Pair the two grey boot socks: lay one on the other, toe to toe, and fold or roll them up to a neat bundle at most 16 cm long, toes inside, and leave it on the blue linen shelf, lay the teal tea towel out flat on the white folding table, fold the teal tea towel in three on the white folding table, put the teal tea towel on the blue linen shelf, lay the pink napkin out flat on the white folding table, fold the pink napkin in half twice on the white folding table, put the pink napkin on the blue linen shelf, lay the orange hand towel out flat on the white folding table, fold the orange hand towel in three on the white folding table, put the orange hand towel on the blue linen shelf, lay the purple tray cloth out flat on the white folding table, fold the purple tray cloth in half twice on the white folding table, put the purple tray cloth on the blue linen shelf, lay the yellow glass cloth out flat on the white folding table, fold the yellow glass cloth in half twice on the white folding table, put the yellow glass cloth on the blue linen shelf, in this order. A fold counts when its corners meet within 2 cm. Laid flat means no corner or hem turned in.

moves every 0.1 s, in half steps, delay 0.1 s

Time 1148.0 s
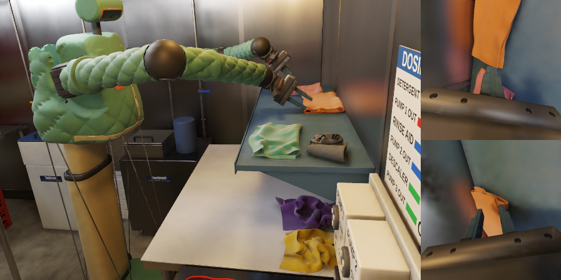C520 R590586581582556488444583508030e461522498 L591572639569570482432571518000e511554766

R500506497501500508500
R501500498
R503496497500500503500
R504498495
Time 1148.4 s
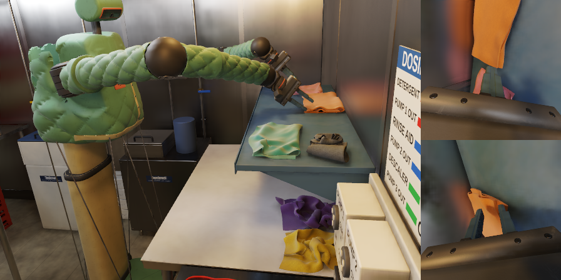C520 R591588580579561488440580509030e461521499 L591572639569570482432571518000e511554766

R507498495
R505498497502500501500
R505496497
R505496497
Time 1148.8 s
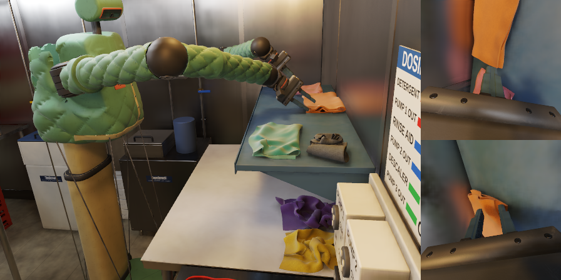C520 R593588580578562489439579509030e462521500 L591572639569570482432571518000e511554766

R503498497500500500495
hold
R494500498500500500485
R491502498
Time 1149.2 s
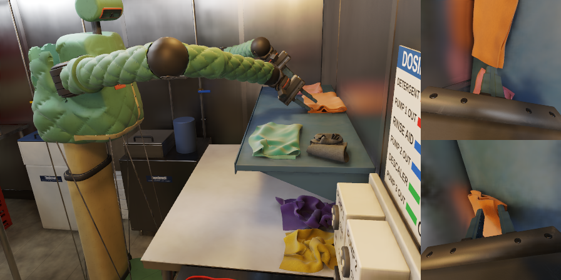C520 R595588580578562489439579509025e462521500 L591572639569570482432571518000e511554766

R488504498500500500492
R488504498
R490504499500500500495
R492502501
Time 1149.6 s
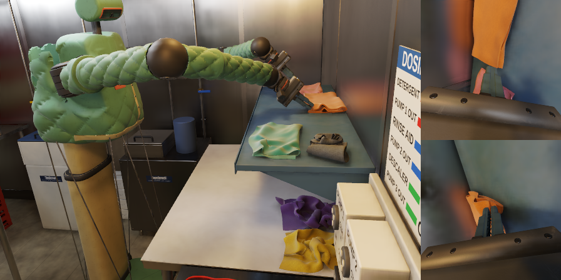C520 R593589579578562489439579509004e462522500 L591572639569570482432571518000e511554766

R492502501
hold
hold
hold
